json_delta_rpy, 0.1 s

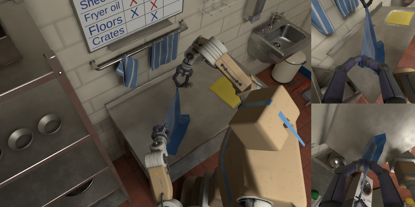R 380 -435 1206, 23 16 -96, -97 13 -21, 0, tips 0 -5 145, 0 5 147. L 421 -141 1200, 9 -79 -60, -97 5 -22, 0, tips 0 2 146, 0 -9 147. Camera 298 440 2299, 14 -55 -83, -98 -20 -3

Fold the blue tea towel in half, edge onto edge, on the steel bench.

{"right": {"position": {"x": 11.9, "y": -1.6, "z": -12.1}, "rotation": {"roll": -1.4, "pitch": -2.4, "yaw": -0.1}}, "left": {"position": {"x": 11.8, "y": -1.7, "z": -11.9}, "rotation": {"roll": -0.3, "pitch": -2.4, "yaw": 0.7}}}
